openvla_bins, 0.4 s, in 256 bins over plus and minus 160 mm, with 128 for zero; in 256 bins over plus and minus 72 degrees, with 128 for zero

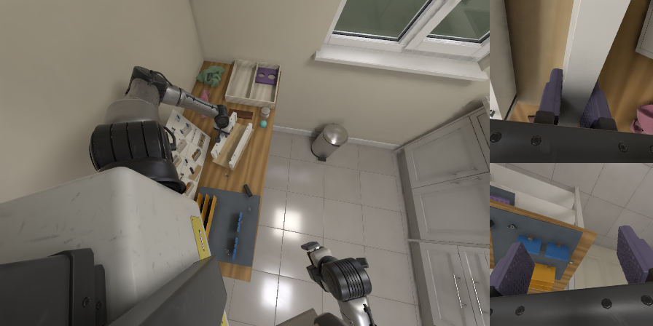R 229 326 535, 0 36 93, 34 88 -34, 94. L -119 -175 963, 0 36 93, -92 -37 14, 22. Base. Head 70 69. Camera 1807, 0 -36 -93

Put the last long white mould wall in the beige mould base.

128 128 128 128 128 128 255 129 141 161 128 128 128 1 128 128 128 128 128
